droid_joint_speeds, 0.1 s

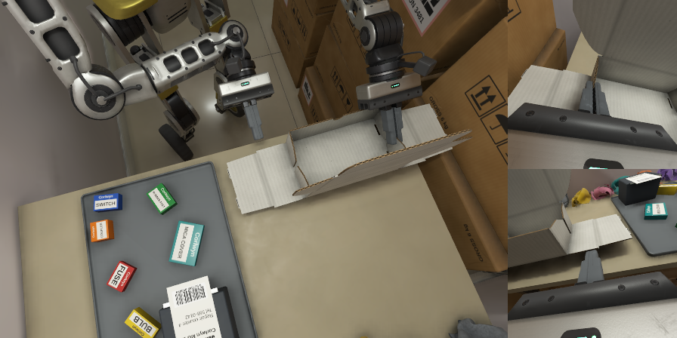R joints 33 13 -88 94 -34 -105 103, 432 -75 54, 85 -40 -34, -43 -90 0, 0. L joints 31 20 -35 77 31 -35 2, 638 122 84, 78 -37 -51, -42 -91 0, 2. Torso joints 466. Base. Camera 607 -250 642, -20 19 -96, 67 74 1

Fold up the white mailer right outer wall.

[0.03, 0.01, 0.03, -0.48, -0.10, 0.37, 0.25, 1.00, 0.00, 0.00, 0.00, 0.00, 0.00, 0.00, 0.00, 1.00, 0.001, 0.000, 0.000, 0.00]
